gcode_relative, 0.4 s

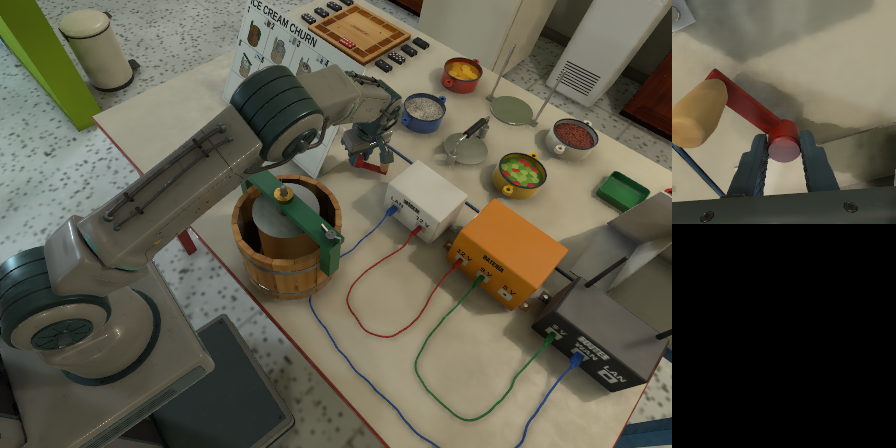R 709 112 45, 5 23 -97, -98 18 -1, 27. Base. Camera 220 -376 786, 36 41 -84, 79 -61 4

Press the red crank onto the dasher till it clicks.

G91 G1 X-58.7 Y-22.3 Z70.5 A-0.3 B0.1 C-5.2 S0.5
